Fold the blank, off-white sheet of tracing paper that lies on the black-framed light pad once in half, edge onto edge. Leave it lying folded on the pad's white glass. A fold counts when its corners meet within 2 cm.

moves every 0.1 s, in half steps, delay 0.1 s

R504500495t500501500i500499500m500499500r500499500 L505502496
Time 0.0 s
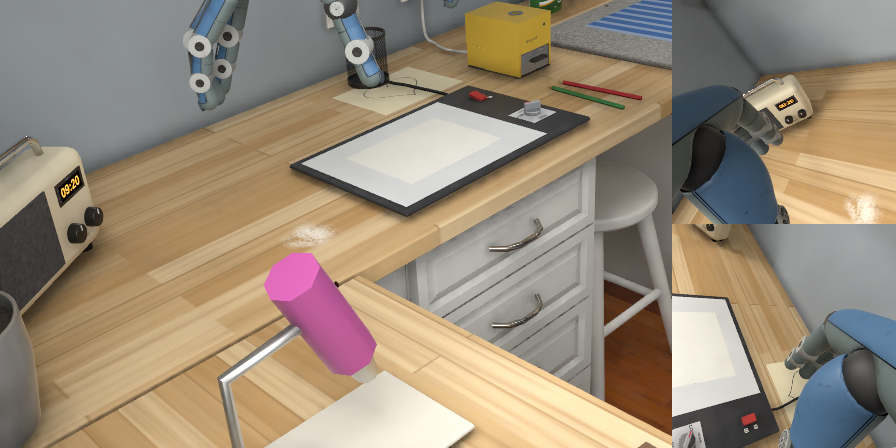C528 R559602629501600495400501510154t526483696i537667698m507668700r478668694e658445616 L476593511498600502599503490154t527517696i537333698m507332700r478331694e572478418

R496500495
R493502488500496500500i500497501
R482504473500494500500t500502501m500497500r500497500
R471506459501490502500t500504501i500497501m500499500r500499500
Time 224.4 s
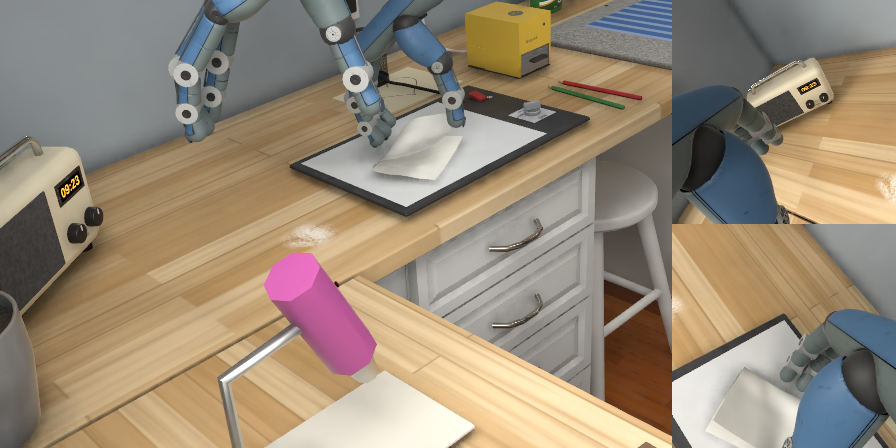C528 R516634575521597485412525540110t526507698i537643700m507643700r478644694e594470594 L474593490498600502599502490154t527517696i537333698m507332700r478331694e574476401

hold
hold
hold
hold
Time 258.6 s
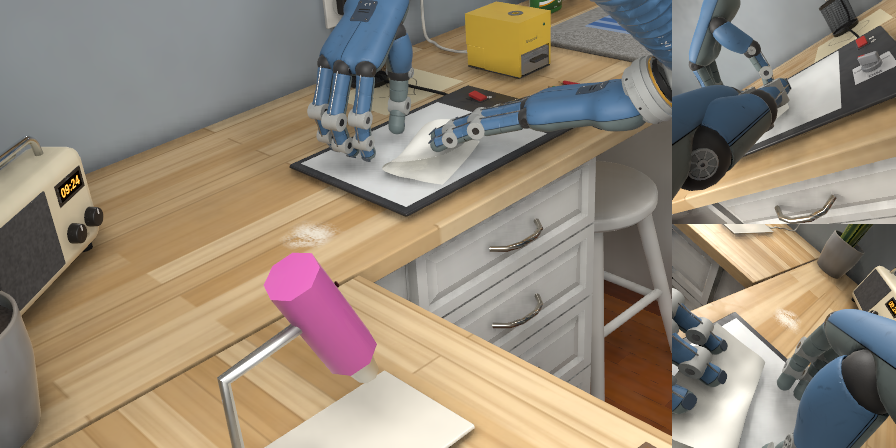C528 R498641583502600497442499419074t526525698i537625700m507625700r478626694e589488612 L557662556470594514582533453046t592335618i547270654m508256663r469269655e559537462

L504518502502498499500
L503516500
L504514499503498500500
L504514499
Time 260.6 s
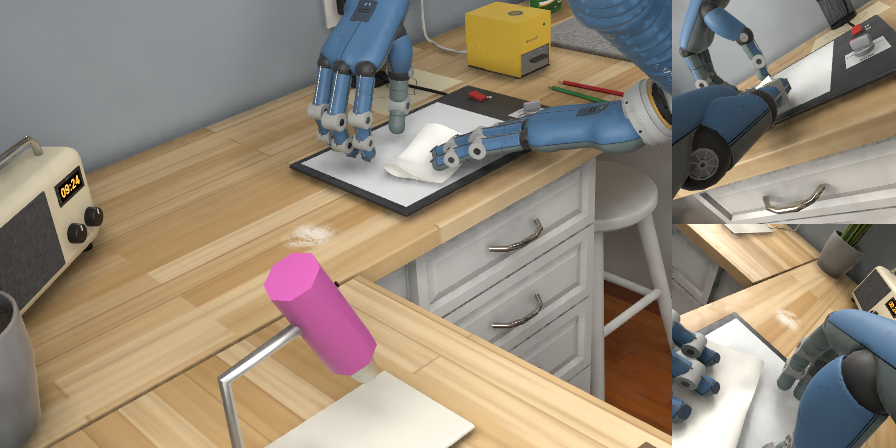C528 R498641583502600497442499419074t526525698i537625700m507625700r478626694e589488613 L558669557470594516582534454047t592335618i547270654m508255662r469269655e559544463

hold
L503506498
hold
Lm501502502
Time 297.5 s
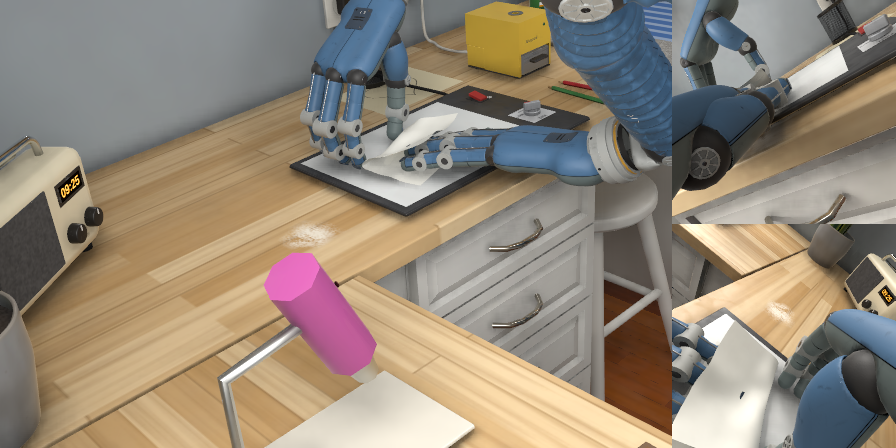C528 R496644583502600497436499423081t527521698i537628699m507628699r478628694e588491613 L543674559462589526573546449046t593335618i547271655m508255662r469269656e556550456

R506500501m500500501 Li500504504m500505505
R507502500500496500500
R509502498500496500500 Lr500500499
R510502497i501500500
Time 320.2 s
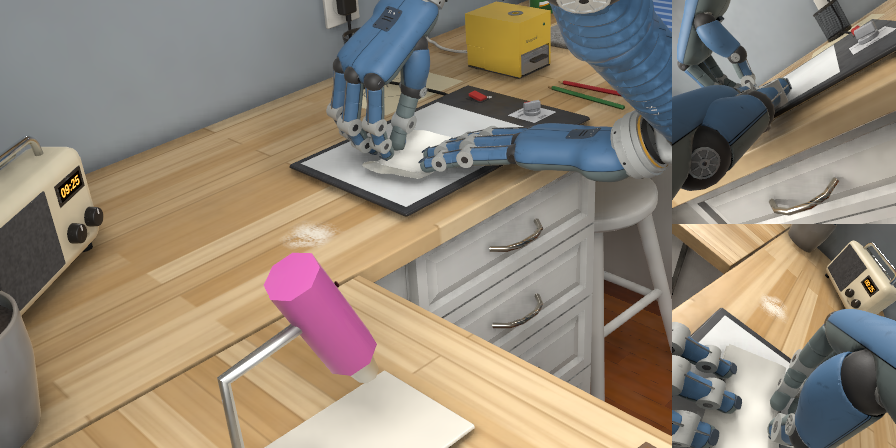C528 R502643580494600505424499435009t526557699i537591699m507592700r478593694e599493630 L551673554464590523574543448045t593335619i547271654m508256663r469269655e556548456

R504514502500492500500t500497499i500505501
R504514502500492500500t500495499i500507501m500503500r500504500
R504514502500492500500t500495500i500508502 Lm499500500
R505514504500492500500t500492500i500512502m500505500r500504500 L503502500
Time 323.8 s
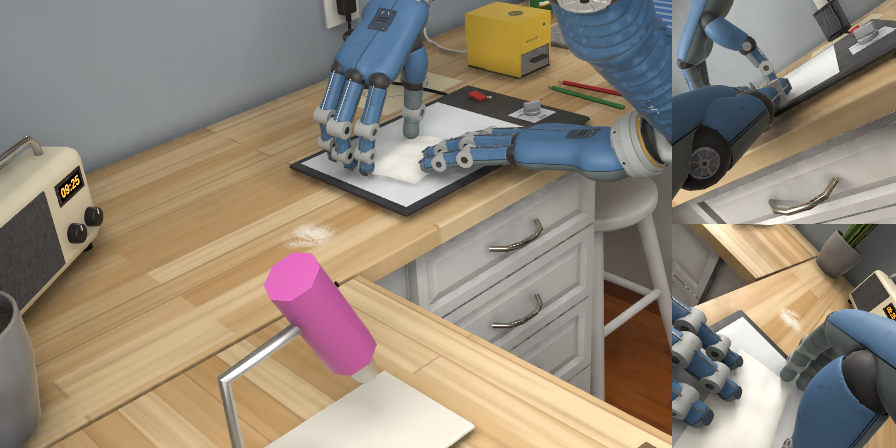C528 R501643580493600502439498421114t527504698i537644700m507644700r478644694e594490621 L551673554464590523574543448045t593335619i547271654m508256662r469269655e556548456

hold
R504510502501500502500t500503501i500499501m500499500r500495500
Rt500508501i499496501m500498500
Rt500510501i499494501m500497500
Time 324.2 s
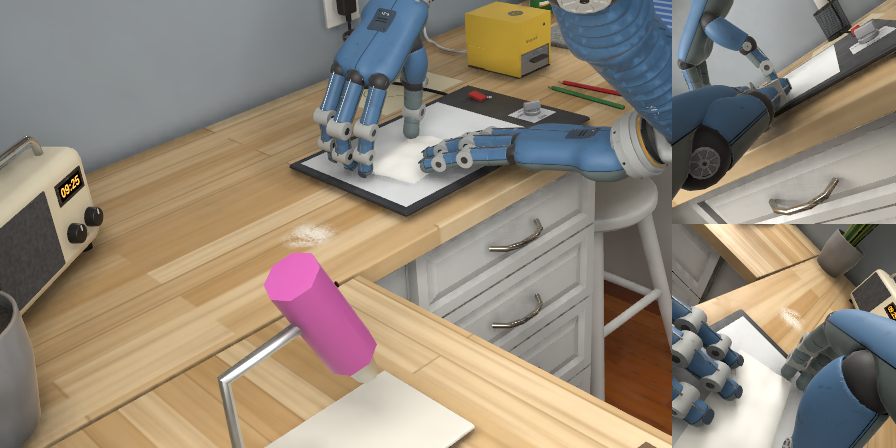C528 R501643580493600503440498420116t526504698i538647700m507643700r478642694e594490620 L551673554464590523574543448045t593335619i547271654m508256662r469269655e556548456

Rt500514501i499492501m500497500
Rt501520500i500488500m500496499
hold
Rt501514500i500491500m500498500r500499500
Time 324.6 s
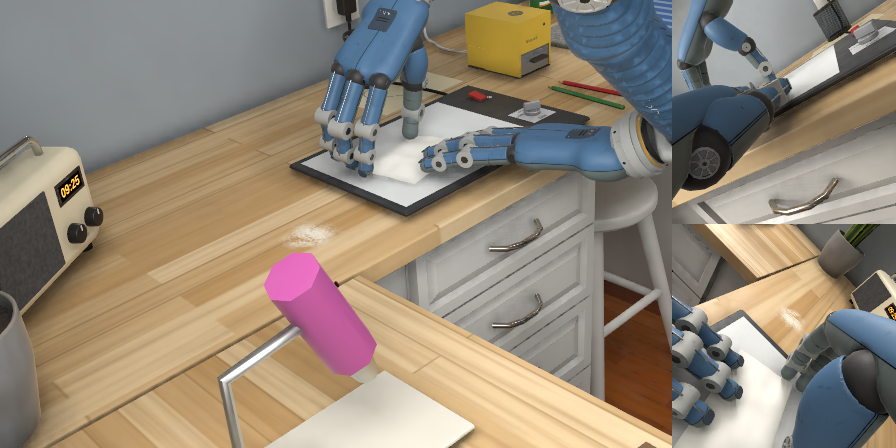C528 R501643580493600503440498420108t526509699i537645700m507640699r478639694e593489620 L551673554464590523574543448045t593335619i547271654m508256662r469269655e556548456

Rt501511499i500492500m500496500r500495500
Rt501506500i500494500r500494500
R504510502t501504500i500495500m500497500 L502500499
R504506502i500494500m500498500r500496500
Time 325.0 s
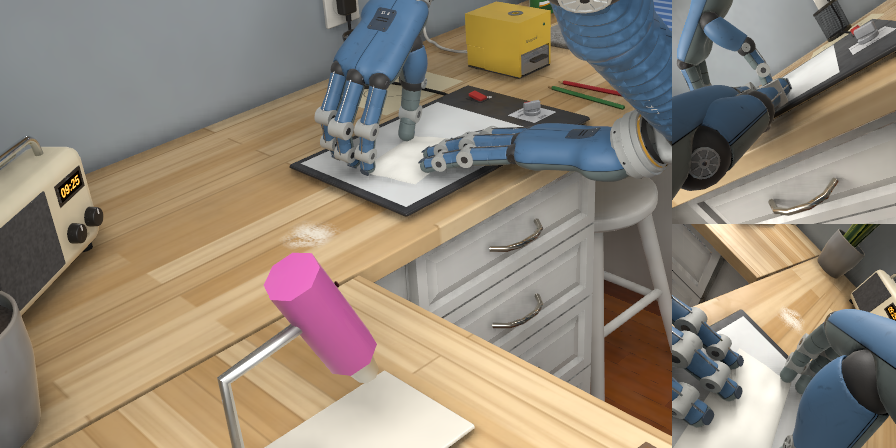C528 R501643580493600503440498420095t526516698i537640700m507635699r478635694e593489620 L551673554464590523574543448045t593335619i547271654m508256662r469269655e556548456

R504500502t501501500i500495500r500497500 L502498499
R505492504i500496500 L503496500
R505484504r500498500 L504494499
R504474502r500498500 L506488498e495500484
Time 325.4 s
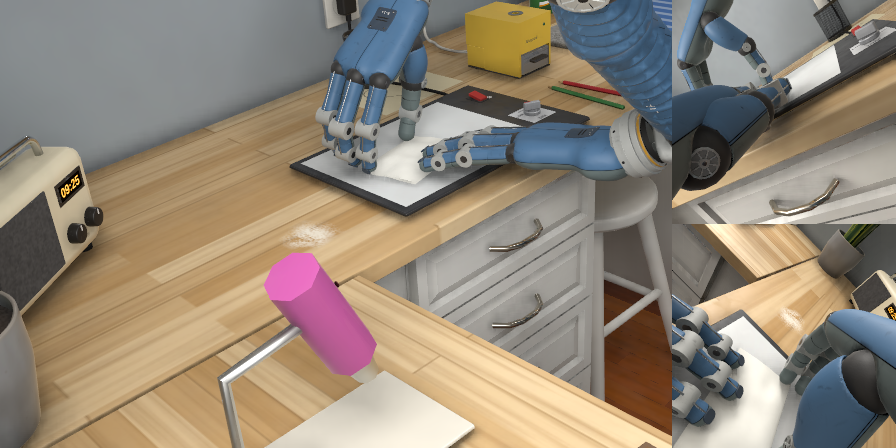C528 R501643580493600503440498420093t526516698i537637699m507634699r478631694e594489620 L551672554464590523574543448045t593335619i547271654m508256662r469269655e556547456

R501468502t500499500m500499501 L508480497e493496478
R501468502t500499500i500499500 L508474494e492488476
R498468504r500499500 L510470493
R496470505t500494500i500503500m500506500r500510500 L513470490
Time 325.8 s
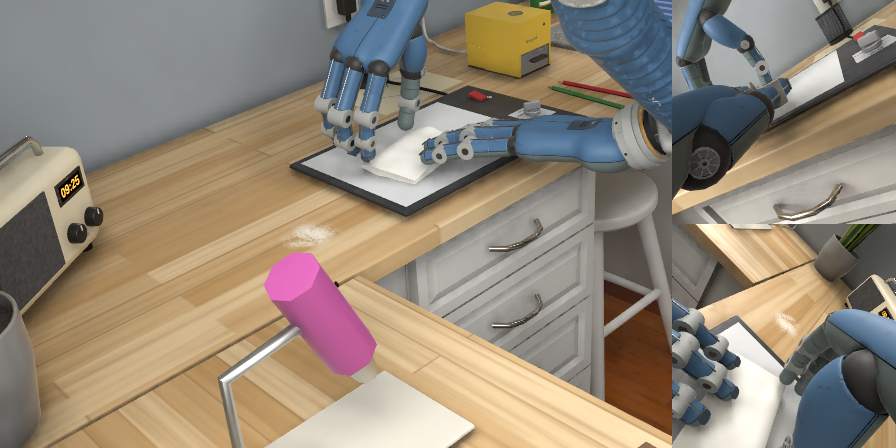C528 R500637580493600503440498420092t526516698i537636699m507633700r478630694e596484618 L552668554464590523574543448045t593335619i547271654m508256662r469269655e556545454

R495470506t500490500i500508500m500511500r500515500 L516472491
R505506494500500500500 L500508500
R508516491
hold
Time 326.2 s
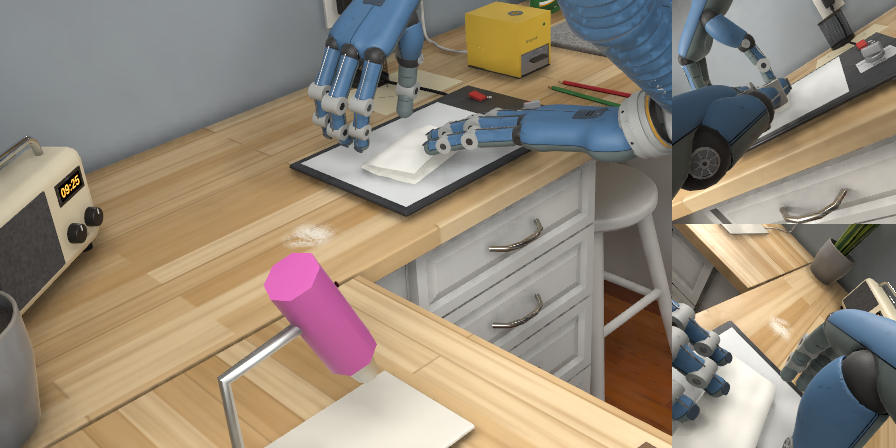C528 R500634580493600502440498420110t526507698i537643700m507643700r478644694e596482616 L552666553464590524574543448045t593335618i547271654m508256662r469269655e556543454

hold
Rt500499500
hold
hold
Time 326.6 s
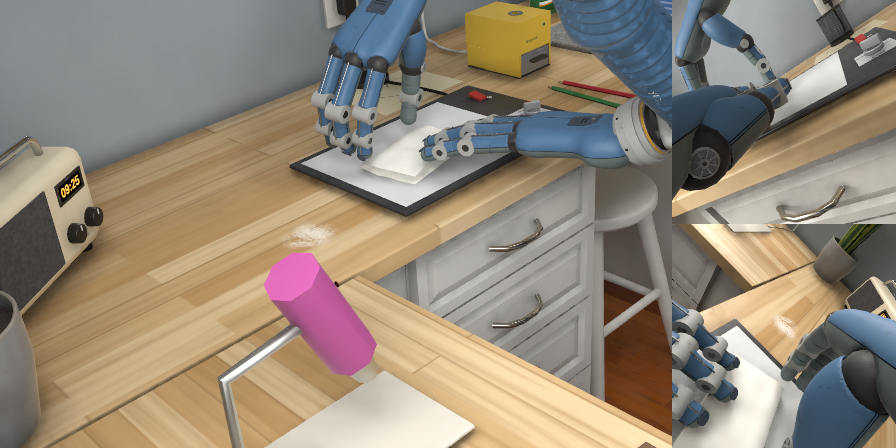C528 R501637579493600503440498420112t526506698i537643700m507644700r478644694e595484617 L551668554464590523574543448045t593335619i547271654m508256662r469269655e556544454

R504500502 L503500498
R502498503 L503498498
R502492503 L505494496
R501484502 L508490497
R500478503 L512484493
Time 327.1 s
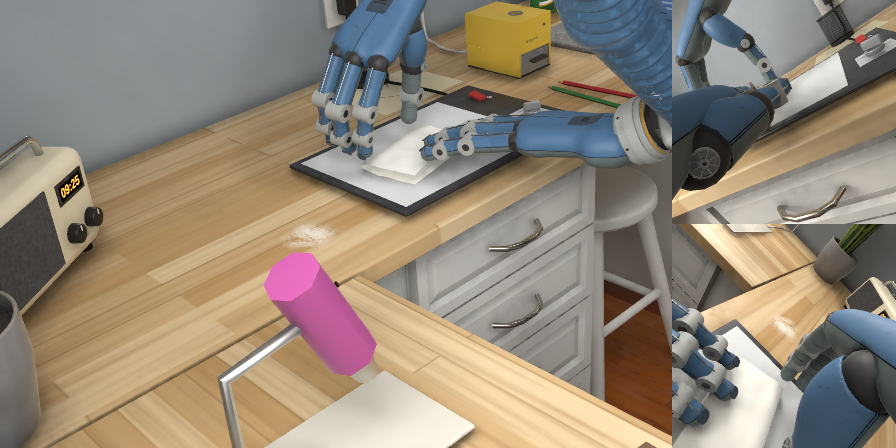C528 R501636579493600503440498420112t526505698i537643700m507644700r478644694e596483617 L552667553464590523574543448045t593335619i547271654m508256662r469269655e556544454

R498472504 L520480487
R495470506 L529476483
R492470509e458514452 L537476477
R488470511 L543478474e494494479
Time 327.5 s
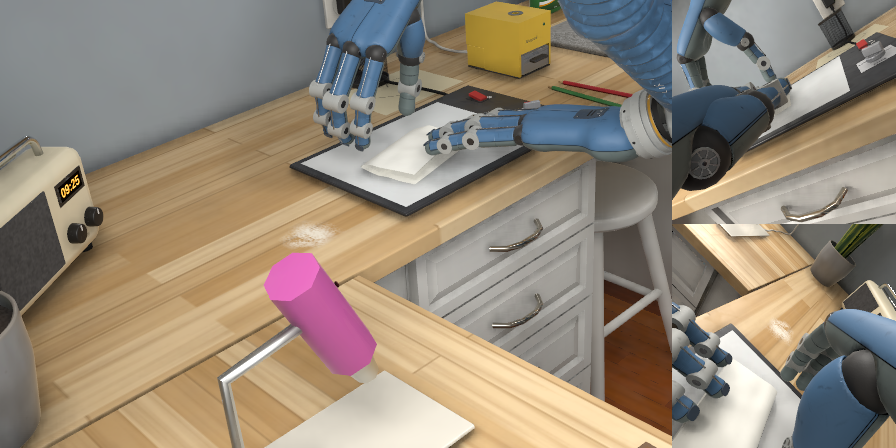C528 R500632580493600502440497420112t526505698i537643700m507644700r478644694e597479614 L554664551464590524574543448045t593335619i547271654m508256662r469269655e556541453

R487472510 L547482472e494500479
R487476510 L543486474
R492484509 L537490477
R495490506 L526496485
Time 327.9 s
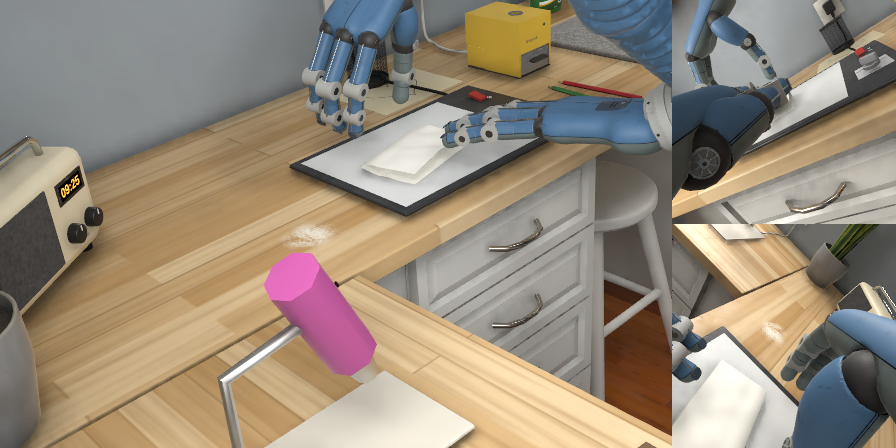C528 R498627581493600502440497420112t526505698i537643700m507644700r478644694e597477611 L561660547464590524574543448045t593335619i547271654m508256662r469269655e555541453

hold
hold
L506502498
hold
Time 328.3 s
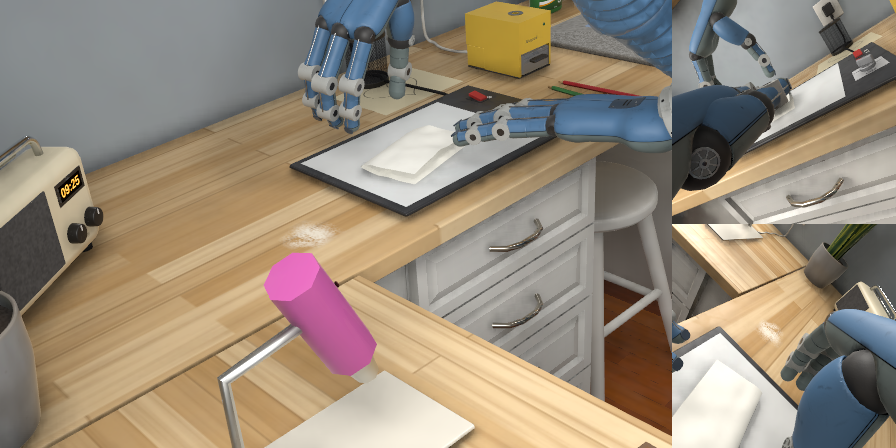C528 R497626582493600502440498420112t526505698i537643700m507644700r478644694e597477611 L563660546464590524574543448045t593335619i547271654m508256662r469269655e555541453

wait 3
R503500500
R503498500
hold
hold
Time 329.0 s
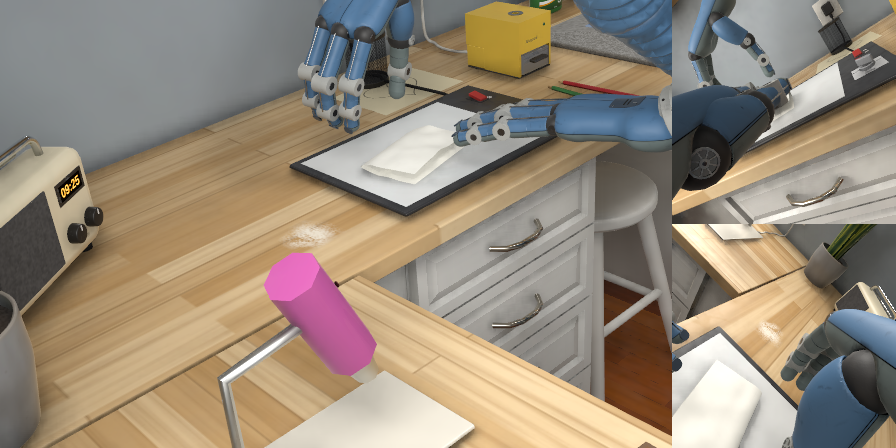C528 R497626582493600503440498420112t526505698i537643700m507644700r478644694e597476611 L563660546464590523574543448045t593335619i547271654m508256662r469269655e555541453

R501500502
hold
hold
hold
R508502504t500501500i500499500r500498500
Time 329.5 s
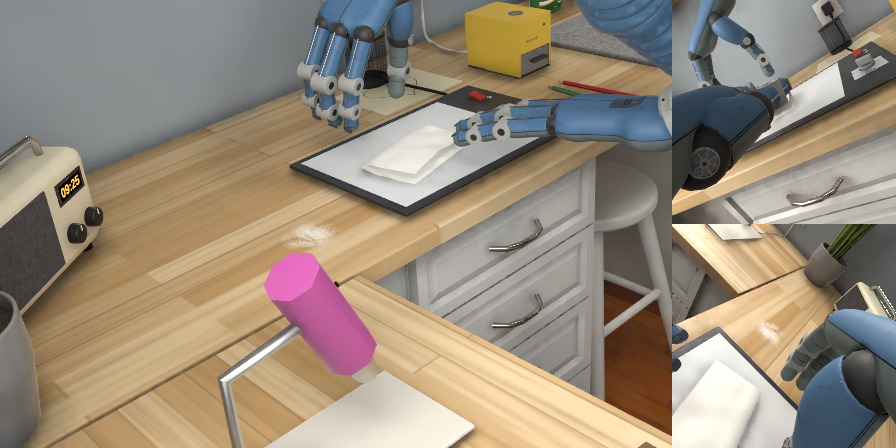C528 R497626582493600503440498420112t526505698i537643699m507644700r478644694e597476610 L563660546464590523574543448045t593335619i547271654m508256662r469269655e555541453

R512504506501502502500t500506500i500496500m500498499r500495500
R520508510501504502500t500503500m500497500r500497500
R525512513500506500500t500505500i500494500m500495500r500495500
R528516517500508500500t500504500i500494500m500495500r500495500
